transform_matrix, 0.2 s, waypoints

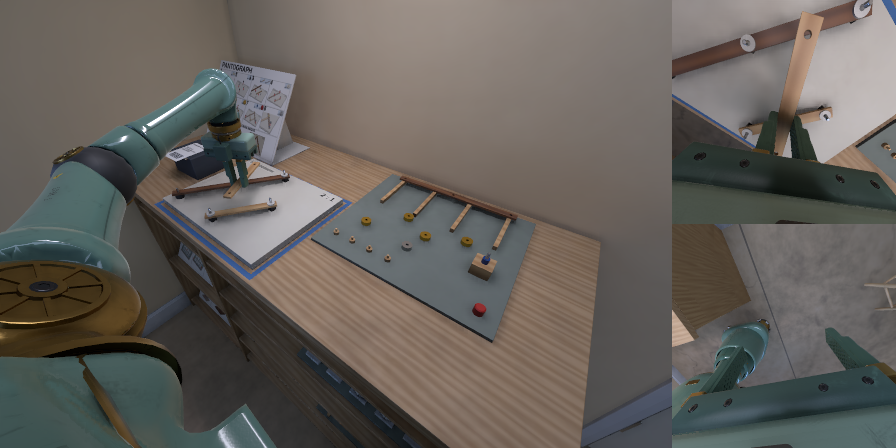R 380 -467 1099, 0 0 -100, 0 -100 0, 110. L 435 660 946, 0 0 -100, 55 -84 0, 19. Base. Camera 159 61 1309, 56 53 -63, 69 -73 0
right matrix: 1.000 0.000 0.000 0.380 0.000 -1.000 -0.002 -0.467 0.000 0.002 -1.000 1.099; gripper: 0.110
left matrix: 0.837 0.547 0.001 0.435 0.547 -0.837 -0.004 0.660 -0.001 0.004 -1.000 0.946; gripper: 0.019
base: 0.000 0.000 0.000

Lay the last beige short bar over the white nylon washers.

right matrix: 1.000 0.000 0.001 0.380 0.000 -1.000 0.000 -0.469 0.001 0.000 -1.000 1.098
left matrix: 0.838 0.546 -0.004 0.435 0.546 -0.838 0.005 0.658 -0.001 -0.006 -1.000 0.947; gripper: 0.000
base: -0.024 0.024 0.082
